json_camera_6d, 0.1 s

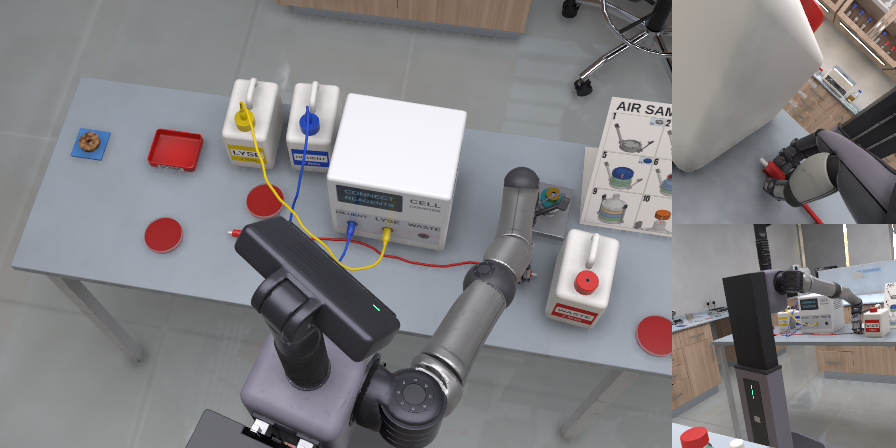R 391 98 1778, 20 52 83, -21 85 -48, 16, tips 13 25 105, 18 53 105, 3 53 105, -11 54 102. Base. Camera 2538, -6 -42 -91
{"arm": {"position": [0.391, 0.098, 1.778], "rotation": [0.957, 0.077, -0.280, -0.210, 0.850, -0.483], "gripper": 0.016, "thumb": [0.013, 0.025, 0.105], "index": [0.018, 0.053, 0.105], "middle": [0.003, 0.053, 0.105], "ring": [-0.011, 0.054, 0.102]}, "base": [0.000, 0.000, 0.000]}

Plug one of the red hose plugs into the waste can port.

{"arm": {"position": [0.391, 0.100, 1.780], "rotation": [0.957, 0.075, -0.279, -0.209, 0.847, -0.489], "gripper": 0.008, "thumb": [0.013, 0.030, 0.105], "index": [0.018, 0.049, 0.105], "middle": [0.003, 0.048, 0.105], "ring": [-0.011, 0.049, 0.102]}, "base": [0.000, 0.000, 0.000]}
